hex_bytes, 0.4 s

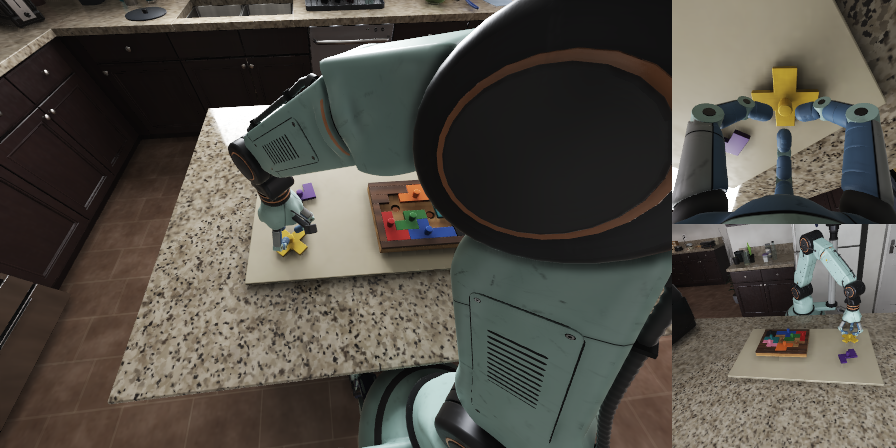R -118 500 293, 0 100 0, -94 0 -35, 28, tips 0 -22 133, 19 11 132, -19 11 132. Base. Camera 554, 0 84 54, 100 0 0

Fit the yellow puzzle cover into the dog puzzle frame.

808804841800800800CCF800800800800800800800800800800800800
